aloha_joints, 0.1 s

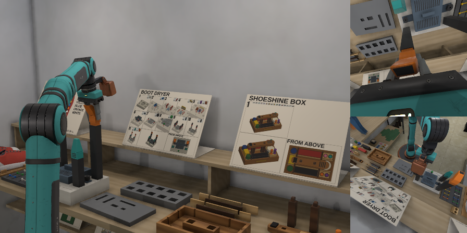R joints -15 7 74 -7 89 34, 740 154 1130, 19 -7 -98, 33 94 0, 39. Camera -790 -626 1461, 95 25 -19, 26 -97 0
[-0.260, 0.128, 1.289, -0.117, 1.553, 0.587, 0.36]

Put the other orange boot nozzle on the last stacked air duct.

[-0.260, 0.126, 1.302, -0.117, 1.542, 0.588, 0.27]
